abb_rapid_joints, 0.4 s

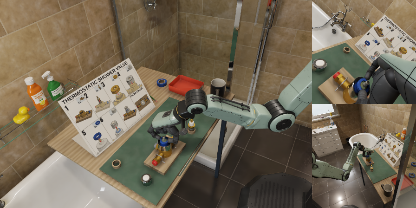R joints -32 23 96 -18 -86 27, 641 288 927, 0 0 -100, 100 0 0, 17, tips 22 31 129, 23 80 130, 8 55 76, -13 52 68. Torso joints 669. Camera 342 872 1691, 36 -67 -65, -91 -41 -9
MoveAbsJ [-31.5,23.3,95.5,-18.4,-86.2,27.3], vmax, fine, tool0;
g_MoveTo 17.1;
Set_thumb [22.1,31.2,128.6];
Set_index [23.0,80.4,130.0];
Set_middle [8.0,54.5,76.0];
Set_ring [-13.4,52.0,67.7];
Set_torso [669.4];

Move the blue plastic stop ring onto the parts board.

MoveAbsJ [-31.5,23.9,96.5,-18.4,-87.7,26.8], vmax, fine, tool0;
g_MoveTo 2.6;
Set_thumb [23.2,36.2,127.6];
Set_index [24.0,75.4,129.0];
Set_middle [8.0,53.7,76.5];
Set_ring [-13.3,52.1,67.7];
